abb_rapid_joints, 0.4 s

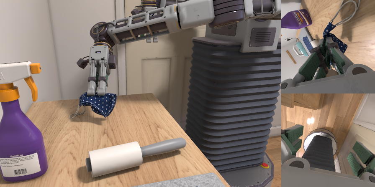R joints 94 23 -84 98 95 -97 76, 508 15 990, 0 0 -100, 0 -100 0, 112. L joints 88 26 -103 58 48 -95 21, 765 389 890, 17 76 -62, -16 -60 -78, 2. Torso joints 271. Camera 772 983 1098, -21 -91 -35, -97 23 0
T_ROB_R: MoveAbsJ [94.4,22.7,-84.3,98.5,94.9,-96.8,76.2], vmax, fine, tool0;
T_ROB_R: g_MoveTo 111.9;
T_ROB_L: MoveAbsJ [87.8,26.3,-103.4,57.7,47.5,-95.5,20.8], vmax, fine, tool0;
T_ROB_L: g_MoveTo 2.4;
Set_torso [271.0];

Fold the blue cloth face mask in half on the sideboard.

T_ROB_L: MoveAbsJ [86.6,25.2,-103.6,59.4,47.5,-96.7,23.7], vmax, fine, tool0;
T_ROB_L: g_MoveTo 0.0;
